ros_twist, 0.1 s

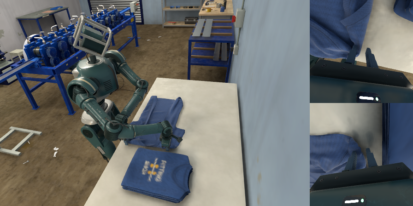R 537 -182 832, 0 17 -99, -1 -99 -17, 28. L 258 -190 833, 1 7 -100, -1 -100 -7, 27. Base. Camera 753 -1040 1817, -25 77 -58, 96 26 -7

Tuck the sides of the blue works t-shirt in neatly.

right_twist: {linear: {x: -0.006, y: 0.000, z: 0.125}, angular: {x: -0.08, y: 0.03, z: -0.09}}
right_gripper: {position: 0.030}
left_twist: {linear: {x: 0.007, y: 0.008, z: 0.102}, angular: {x: -0.14, y: 0.00, z: 0.00}}
left_gripper: {position: 0.029}
cmd_vel: {linear: {x: 0.000, y: 0.000}, angular: {z: 0.00}}
